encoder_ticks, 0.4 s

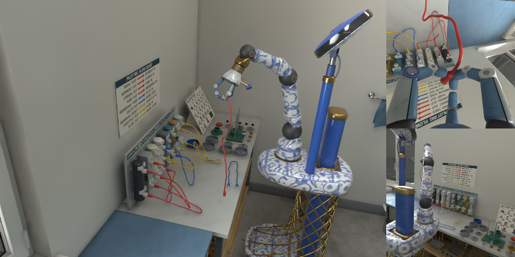R joints -29 8 17 60 -4 80 -15, 432 341 622, 39 36 -85, 40 76 51, 8, tips 0 -15 133, 8 8 131, -4 9 131. Torso joints 593. Base. Camera 175 1807 1158, 23 -87 -43, -96 -27 2
1723,2144,2244,2733,2007,2955,1874,8,0,-15,133,8,8,131,-4,9,131,593,0,0,2048

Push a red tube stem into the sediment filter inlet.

1723,2145,2244,2732,2007,2956,1874,5,0,4,119,-11,-7,112,13,-7,111,593,0,0,2048
